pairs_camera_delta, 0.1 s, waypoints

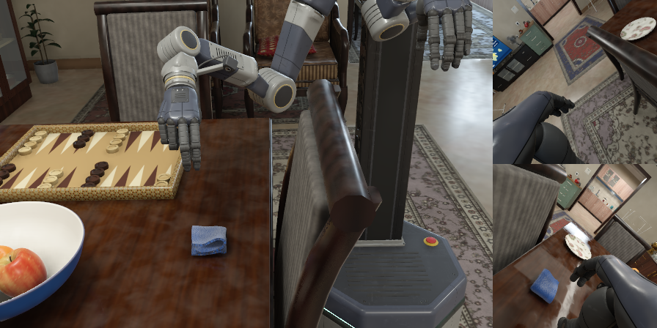R -103 -10 950, 6 97 24, 6 24 -97, 57, tips 15 11 124, 24 83 125, 6 83 126, -10 41 66, -21 39 60. L 330 -200 897, 5 88 47, 4 -47 88, 96, tips 15 12 123, 21 -106 124, 4 -106 125, -13 -107 122, -28 -104 102. Camera 1316, -5 -88 -47

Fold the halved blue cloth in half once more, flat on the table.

R: position x=+15 y=+19 z=-18 rotation rx=+0.1 ry=-0.1 rz=+0.0 grip=-24 thumb thumb_x=+0 thumb_y=+13 thumb_z=+0 index index_x=+0 index_y=-11 index_z=+0 middle middle_x=+0 middle_y=-12 middle_z=+0 ring ring_x=+0 ring_y=+0 ring_z=+0 little little_x=+0 little_y=+0 little_z=-1 | L: position x=+0 y=+1 z=+0 rotation rx=+0.0 ry=+0.0 rz=+0.1
